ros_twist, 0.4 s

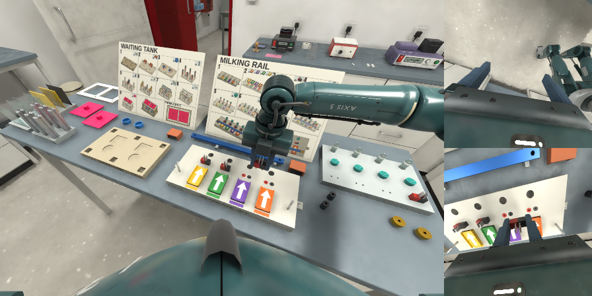R 419 -109 99, 0 0 -100, -37 -93 0, 31. L 217 471 206, 0 0 -100, -19 -98 0, 110. Base. Head 0 45. Camera 110 0 474, 70 0 -71, 0 -100 0

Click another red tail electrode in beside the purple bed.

right_twist: {linear: {x: 0.010, y: 0.062, z: -0.079}, angular: {x: 0.00, y: 0.00, z: 0.00}}
right_gripper: {position: 0.021}
left_twist: {linear: {x: 0.000, y: 0.000, z: 0.000}, angular: {x: 0.00, y: 0.00, z: 0.00}}
left_gripper: {position: 0.110}
cmd_vel: {linear: {x: 0.000, y: 0.000}, angular: {z: 0.000}}
head: {pan: 0.00, tilt: 0.00}
